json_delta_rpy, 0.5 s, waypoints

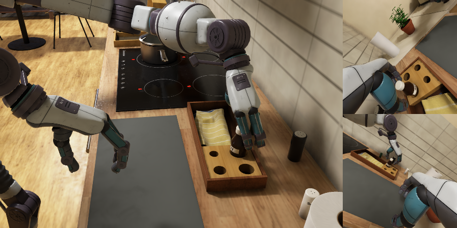R 573 -170 1053, 9 3 -100, 96 26 10, 68, tips 21 13 154, 30 102 154, 6 102 154. L 875 70 1005, 25 9 -96, -34 94 0, 58, tips 22 -18 153, 30 -97 155, 6 -97 155. Base. Camera 840 -619 1483, -19 82 -53, 97 23 0

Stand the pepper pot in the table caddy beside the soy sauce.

{"right": {"position": {"x": 0.1, "y": 0.0, "z": -0.1}, "grip": 0.58, "thumb": {"thumb_x": 0.2, "thumb_y": 0.3, "thumb_z": -0.4}, "index": {"index_x": 0.0, "index_y": 0.2, "index_z": 0.0}, "middle": {"middle_x": 0.0, "middle_y": 0.1, "middle_z": 0.0}}, "left": {"position": {"x": 74.6, "y": 24.0, "z": 15.4}, "thumb": {"thumb_x": 0.1, "thumb_y": -0.1, "thumb_z": 0.0}, "index": {"index_x": 0.0, "index_y": 0.1, "index_z": 0.0}, "middle": {"middle_x": 0.0, "middle_y": 0.2, "middle_z": 0.0}}, "base": {"forward": 0.1, "left": 0.0, "turn_left": 0.0}}
